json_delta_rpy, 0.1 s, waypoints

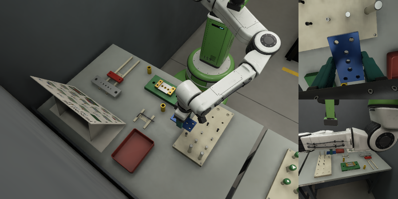R 752 212 132, 0 0 -100, 100 -1 0, 56. Base. Camera 1148 389 993, -39 -37 -85, -61 79 -6

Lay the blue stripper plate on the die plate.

{"arm": {"position": {"x": -61.7, "y": -85.8, "z": -3.9}, "rotation": {"roll": -0.2, "pitch": 0.2, "yaw": -0.5}, "grip": 0.44}, "base": {"forward": 0.0, "left": -0.1, "turn_left": 0.0}}
